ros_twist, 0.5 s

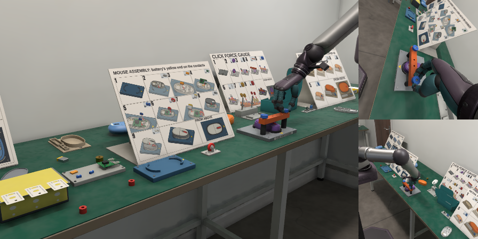R 457 -62 890, 0 0 -100, 40 92 0, 18, tips 15 29 124, 24 63 126, 6 63 125, -10 41 64, -21 39 58. Base. Camera -227 1056 1187, 73 -63 -27, -65 -76 1

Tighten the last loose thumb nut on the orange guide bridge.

twist: {linear: {x: 0.000, y: 0.001, z: 0.000}, angular: {x: -0.01, y: -0.01, z: -0.82}}
gripper: {position: 0.001}
thumb: {thumb_x: 0.001, thumb_y: 0.016, thumb_z: -0.011}
index: {index_x: -0.002, index_y: -0.008, index_z: -0.004}
middle: {middle_x: 0.000, middle_y: -0.006, middle_z: -0.004}
ring: {ring_x: 0.000, ring_y: 0.000, ring_z: -0.008}
little: {little_x: 0.002, little_y: 0.002, little_z: -0.006}
cmd_vel: {linear: {x: 0.000, y: 0.000}, angular: {z: 0.000}}
